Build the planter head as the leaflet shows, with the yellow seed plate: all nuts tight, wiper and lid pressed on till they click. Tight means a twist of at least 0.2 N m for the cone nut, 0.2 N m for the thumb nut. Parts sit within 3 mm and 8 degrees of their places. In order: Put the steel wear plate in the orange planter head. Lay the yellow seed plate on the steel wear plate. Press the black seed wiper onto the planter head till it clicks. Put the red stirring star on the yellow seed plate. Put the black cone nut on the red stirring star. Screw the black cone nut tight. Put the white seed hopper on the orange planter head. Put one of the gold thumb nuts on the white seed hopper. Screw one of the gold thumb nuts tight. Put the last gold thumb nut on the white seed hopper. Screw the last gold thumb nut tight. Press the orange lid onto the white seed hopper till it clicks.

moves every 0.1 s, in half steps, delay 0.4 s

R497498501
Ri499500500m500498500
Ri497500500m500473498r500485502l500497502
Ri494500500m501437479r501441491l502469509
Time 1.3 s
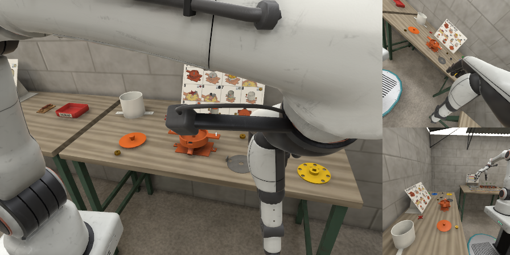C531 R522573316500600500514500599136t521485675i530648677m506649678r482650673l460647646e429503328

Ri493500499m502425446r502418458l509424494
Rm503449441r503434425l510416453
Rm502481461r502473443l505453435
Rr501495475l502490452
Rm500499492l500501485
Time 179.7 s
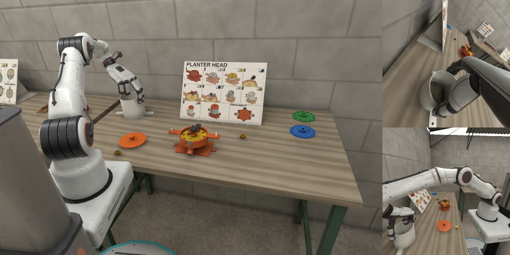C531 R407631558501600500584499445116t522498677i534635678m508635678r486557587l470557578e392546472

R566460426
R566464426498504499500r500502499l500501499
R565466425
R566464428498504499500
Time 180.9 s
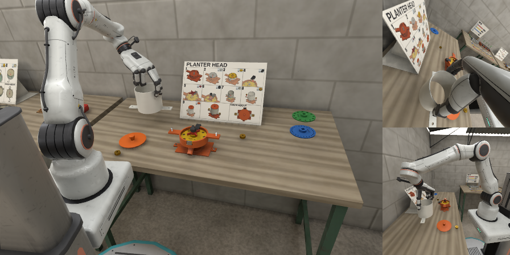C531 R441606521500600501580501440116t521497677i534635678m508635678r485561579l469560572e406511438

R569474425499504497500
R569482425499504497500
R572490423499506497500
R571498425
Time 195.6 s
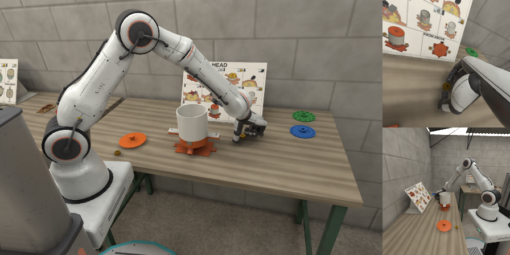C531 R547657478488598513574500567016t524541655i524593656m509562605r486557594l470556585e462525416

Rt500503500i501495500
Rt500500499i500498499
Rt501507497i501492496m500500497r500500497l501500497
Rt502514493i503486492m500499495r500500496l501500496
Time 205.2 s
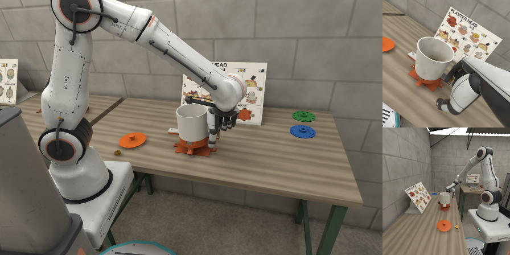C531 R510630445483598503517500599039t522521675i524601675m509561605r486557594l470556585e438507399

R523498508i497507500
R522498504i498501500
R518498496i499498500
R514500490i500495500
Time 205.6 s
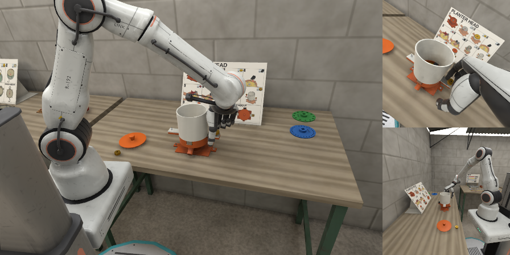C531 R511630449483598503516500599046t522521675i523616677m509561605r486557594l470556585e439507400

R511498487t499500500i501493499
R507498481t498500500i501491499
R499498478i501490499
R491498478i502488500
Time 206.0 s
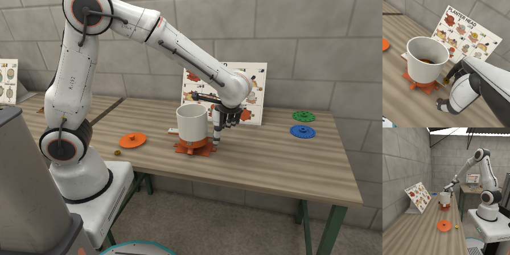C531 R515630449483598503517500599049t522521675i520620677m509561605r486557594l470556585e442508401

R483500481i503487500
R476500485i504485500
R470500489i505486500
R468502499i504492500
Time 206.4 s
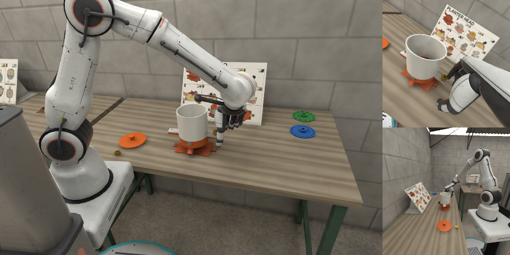C531 R517630446483599503517500598048t520521675i519620676m509561605r486557594l470556585e443509400

R469500508i503499500
R478500514t501500500i501504500
R486500516t502500500i500506501
R491500518i499509501
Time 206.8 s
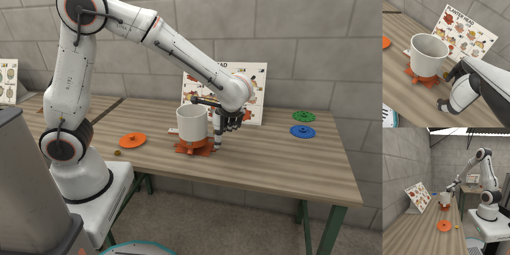C531 R514630443483599503519500598040t520521675i522603676m509561605r486557594l470556585e440507398

R496500522i499511501
R503500522i498513501
R512500519i497515501
R518500515i497512501
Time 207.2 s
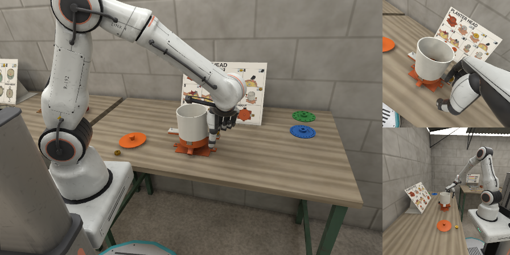C531 R510630445483599503517500599039t521521675i524601675m509561605r486557594l470556585e438507399

R523498508i497507500
R521498501i497501500
R518498496i498498500
R514500490i499496500
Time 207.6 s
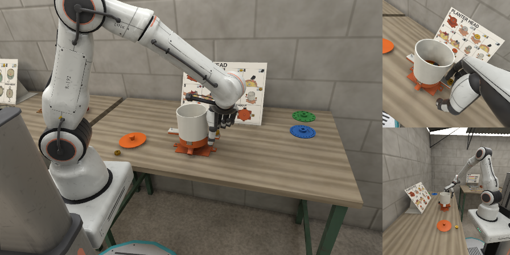C531 R510630449482598503516500599044t522521675i524612676m509561605r486557594l470556585e439507400

R512498485t499500501i500495500
R507498481t498500500i501494499
R499498478i502492500
R493500478i502490500
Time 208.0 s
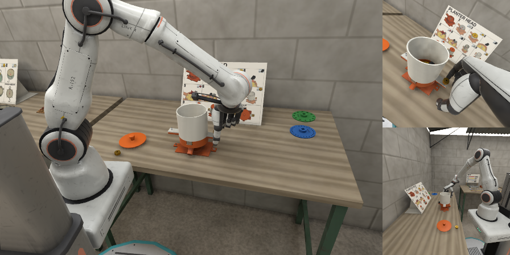C531 R515630450483598503517500599048t522521675i519619677m509561605r486557594l470556585e442508401

R483500481i503488500
R477500486i504486499
R470500489i505486499
R466500499i505492499
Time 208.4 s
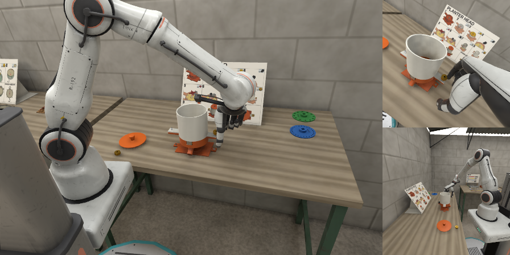C531 R517630446483599503517500598049t520521675i518620676m509561605r486557594l470556585e443509400

R463500508i504495500
R478500514i501503501
R486500516t502500500i500505501
R491500518i500507502
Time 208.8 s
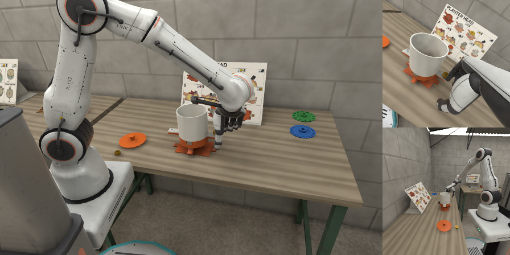C531 R516630443484599503519500598043t520521675i519610675m509561605r486557594l470556585e440508398

R496500522i499510502
R503500522i498511501
R510500520i497513501
R518500515i497512500
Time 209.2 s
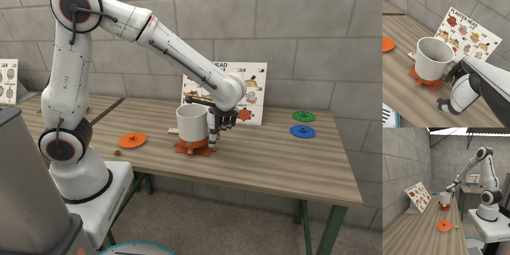C531 R510630445483599503517500599039t521521675i524602675m509561605r486557594l470556585e438506399

R523498508i496508500
R518498502
R509498499i498499500
Ri500497500
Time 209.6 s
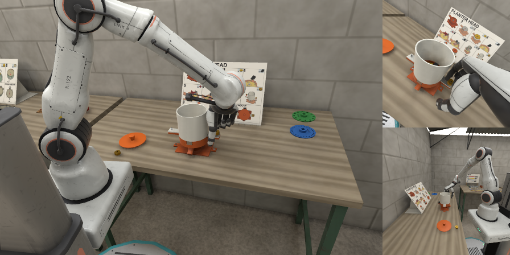C531 R511630450483598503516500599045t522521675i523613677m509561605r486557594l470556585e439507400

R498498499i500495500
Rt499500500i501494500
R503498499t498500500i500493500
R509500493i501492499
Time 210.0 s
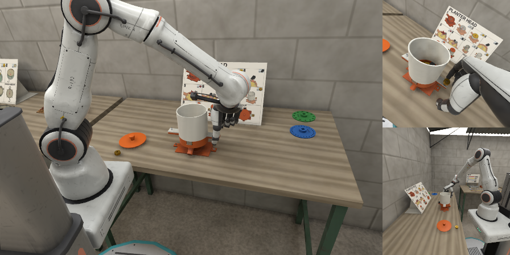C531 R514630450483598503517500599048t522521675i520619677m509561605r486557594l470556585e441508401

R513500488i501491499
R512498483i501490499
R507498479i501489499
R500498477i502488499
R492498476i503487500
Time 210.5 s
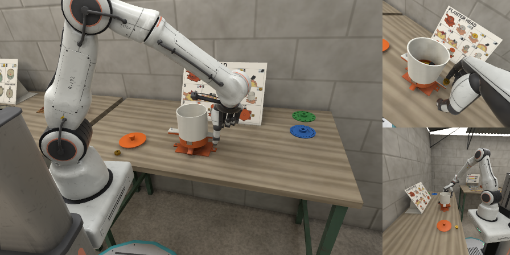C531 R515630450483598503517500599047t520521675i520618677m509561605r486557594l470556585e442508401

R482500479i503487500
R476500485i504488500
R473500493i504494500
R470500500i503498500
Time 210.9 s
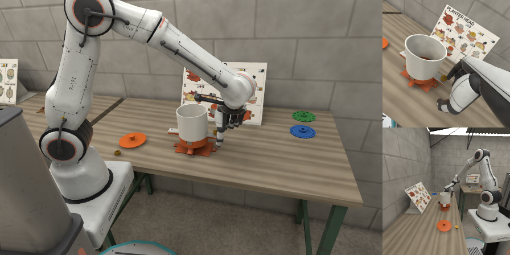C531 R518630447483599503518500598047t520521675i519617676m509561605r486557594l470556585e443509400

R476500507t501500500i501504500
R481500512t502500500i500506500
R484500516i500508501
R491500520i499510501
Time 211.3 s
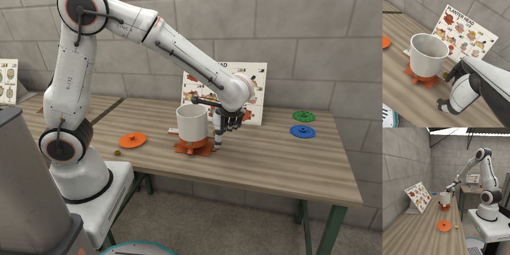C531 R515630443483599503518500598040t520521675i522603676m509561605r486557594l470556585e440508398

R498500523i499511501
R505500523i498513501
R512500519i497514501
R519498513i497512501
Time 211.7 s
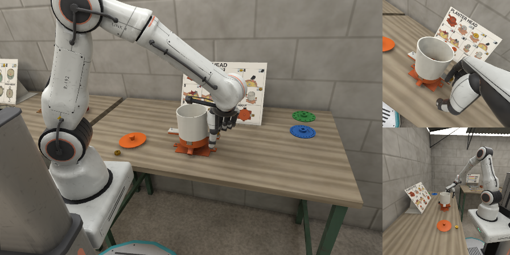C531 R510630445483599503517500599040t522521675i523603675m509561605r486557594l470556585e438507399

R523498508i497506500
R521498501i498501500
R518498496i499498500
R514498490i500495500
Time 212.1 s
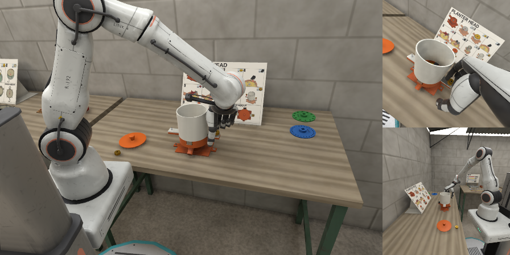C531 R510630449483598503516500599044t522521675i523611676m509561605r486557594l470556585e439507400

R512498485t499500500i501494500
R507498481t498500500i501492499
R499500478i501491499
R493500478i502489499
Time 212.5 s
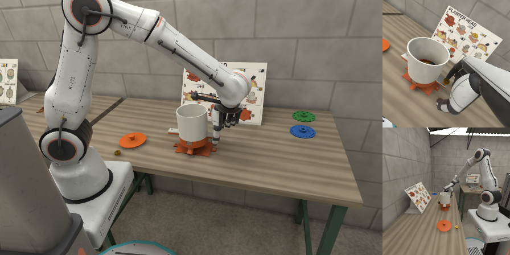C531 R515630450483598503517500599048t522521675i520619677m509561605r486557594l470556585e442508401

R484498479t501500500i503487500
R476498485i504486500
R469500491i504486500
R466502501t499500500i504492500
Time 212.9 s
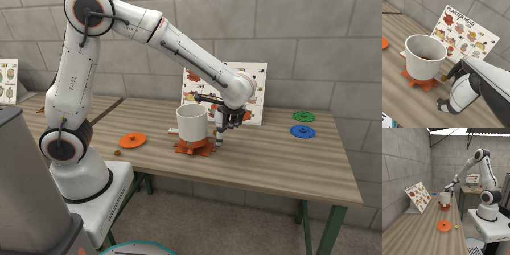C531 R517630447483598503517500598049t520521675i519620676m509561605r486557594l470556585e443509400

R468502508i504499500
R481500512t500500501i502503500
R486500516t501500500i500505501
R491498518i499507501
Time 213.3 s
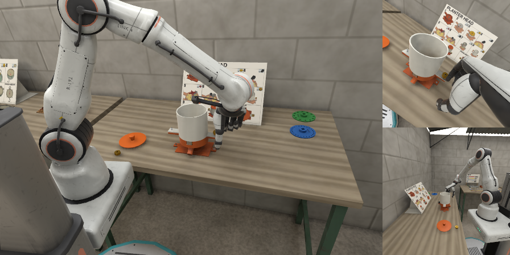C531 R516630443484599503519500598041t521521675i520606675m509561605r486557594l470556585e440507398

R497498520t501500500i498510502
R505500521i498512501
R512500519i497513501
R518500515i497512500
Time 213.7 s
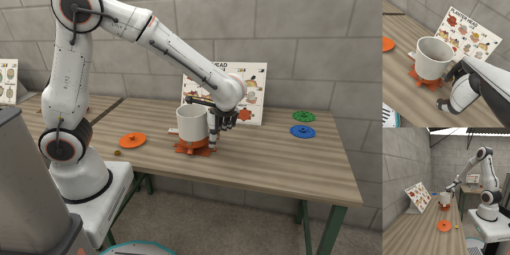C531 R510630445483599503517500599040t521521676i524602675m509561605r486557594l470556585e438507399

R523498508i497508500
R518498502i497502500
R509498499i498499500
Ri499497500
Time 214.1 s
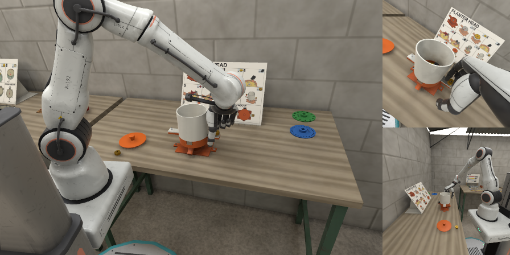C531 R510630449482598503516500599044t522521676i524610677m509561605r486557594l470556585e439507400

Rt499500500i500495499
R498498499i501494499
R501498496t498500500i501494499
R509498493i502493500
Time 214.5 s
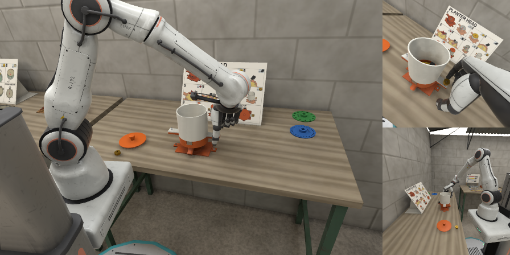C531 R514630450483598503517500599048t522521676i520619677m509561605r486557594l470556585e441508401

R513498488i502492500
R514498484i502491500
R515498482i501489500
R515500486i501488500
R511500498i501488499
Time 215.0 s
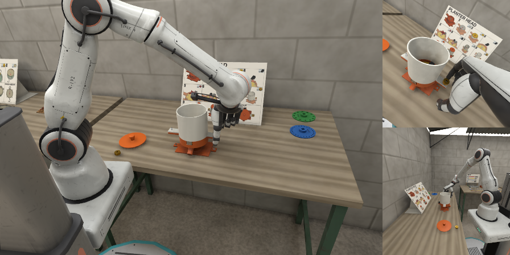C531 R515630450483598503517500599048t520520676i520618676m509561605r486557594l470556585e442508401

R500500517i501491499
R486498529i500498500
R468498531i500504501
R454498518t502500500i500505501
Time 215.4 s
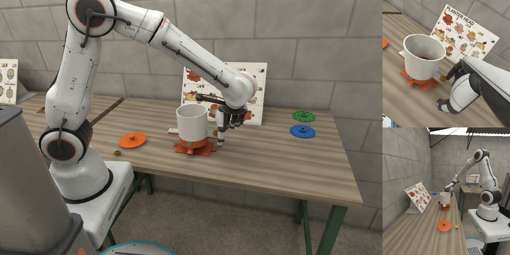C531 R519630447483598503517500599045t519520676i521613676m509561605r486557594l470556585e444510400

R450500497i500504500
R460498482
R476498477i500502500
R496498482
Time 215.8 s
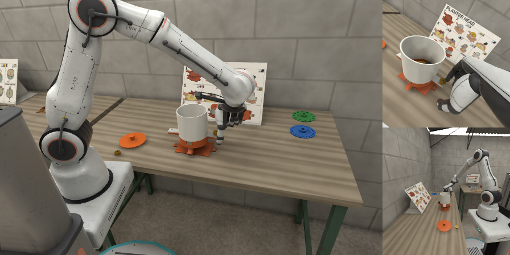C531 R517630452483598503517500598043t519521676i521608676m509561605r486557594l470556585e443509402

R509500493
R516500502
R519498507
R521498507
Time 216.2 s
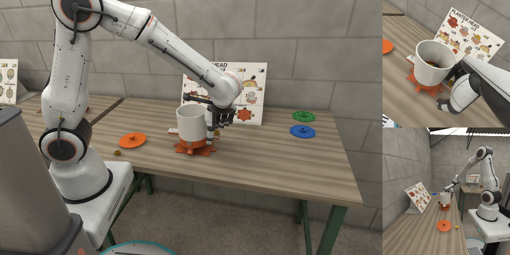C531 R509630450483599503517500599044t521521676i521611676m509561605r486557594l470556585e437506400

R522498504i497499500
R522498497i497497499
R520498492i498495499
R515500486i499493499
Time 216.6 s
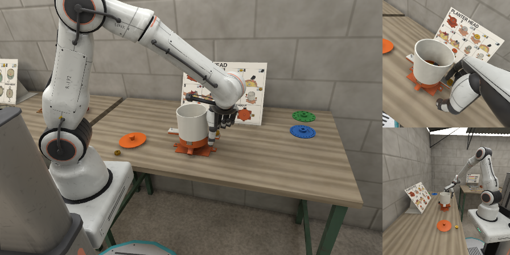C531 R511630450482598503516500599045t521521676i523613677m509561605r486557594l470556585e439507400

R512500483t499500500i500491500
R512500483i501490500
R515498486i502489500
R513498500i502490499
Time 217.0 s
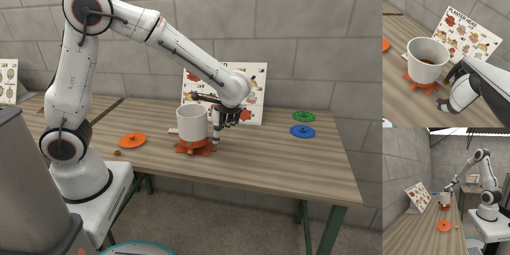C531 R515630450483598503516500599048t521520676i520618676m509561605r486557594l470556585e442509401

R502498520i502495499
R485500531i501503500
R469498529i500506501
R456498516t501500500i500506501
